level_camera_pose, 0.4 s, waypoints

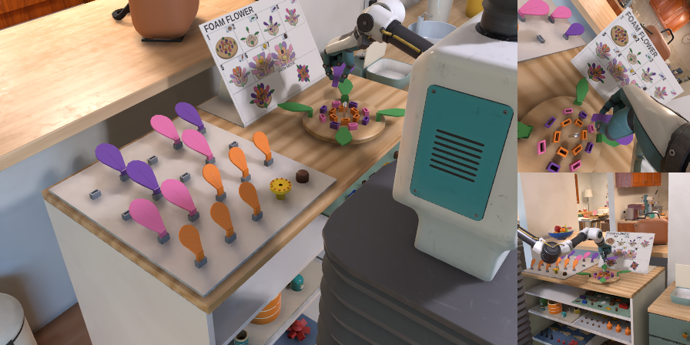R 199 636 1299, 0 99 13, -89 -6 46, 5, tips 15 32 124, 16 59 125, 7 45 62, -10 43 56, -22 42 51. Base. Camera 774, -1 59 81, 100 2 0
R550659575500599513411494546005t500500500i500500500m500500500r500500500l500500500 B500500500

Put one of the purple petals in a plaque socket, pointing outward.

R566667584505598521419491559000t501508498i501492497l501499501
